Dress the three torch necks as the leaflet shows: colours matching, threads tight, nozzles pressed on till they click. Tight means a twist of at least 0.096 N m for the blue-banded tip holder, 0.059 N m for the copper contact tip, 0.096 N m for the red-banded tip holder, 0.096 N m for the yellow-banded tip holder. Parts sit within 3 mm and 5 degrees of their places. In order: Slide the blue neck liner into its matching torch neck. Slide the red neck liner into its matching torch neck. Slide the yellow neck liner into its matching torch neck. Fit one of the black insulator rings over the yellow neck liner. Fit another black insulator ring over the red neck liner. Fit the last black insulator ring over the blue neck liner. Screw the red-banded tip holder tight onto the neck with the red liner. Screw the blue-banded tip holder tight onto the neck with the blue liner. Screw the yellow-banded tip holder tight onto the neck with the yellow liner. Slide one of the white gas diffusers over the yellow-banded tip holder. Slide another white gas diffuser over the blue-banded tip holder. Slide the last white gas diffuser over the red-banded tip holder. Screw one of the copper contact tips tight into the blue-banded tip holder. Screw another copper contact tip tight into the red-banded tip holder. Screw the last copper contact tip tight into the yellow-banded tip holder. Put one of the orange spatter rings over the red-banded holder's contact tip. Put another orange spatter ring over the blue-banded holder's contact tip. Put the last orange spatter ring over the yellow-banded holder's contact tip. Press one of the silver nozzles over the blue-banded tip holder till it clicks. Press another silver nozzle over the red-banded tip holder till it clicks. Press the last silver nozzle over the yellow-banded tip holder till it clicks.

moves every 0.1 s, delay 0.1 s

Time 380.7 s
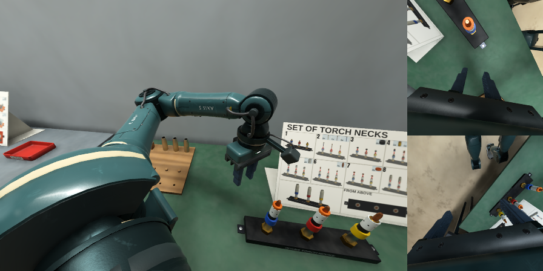C531 R584540240501600500435500576110e617520182 L528581324500600500414501450035e464538356 E550532

L450511522
L449511521
L448511519
L448510518
L448511518499500500500
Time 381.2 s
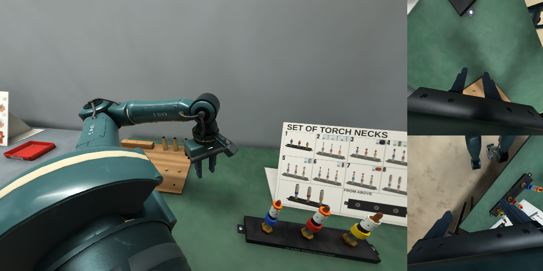C531 R584540240501600500435500576110e617520182 L498587336500600501414501450035e424544341 E550532

L449511517
L448511517e455504452
Re500500501 L448510517e463505451
L447510518e468505450
L447511517e474502452
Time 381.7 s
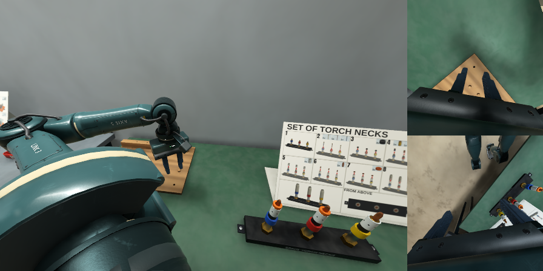C531 R584540240501600500435500576110e617521182 L473592344501600500414500449035e404545321 E550532

L448512517e481501457
L448511517e485501461
L448511517e489502466
L448512517e493501473
L449512518e494501477
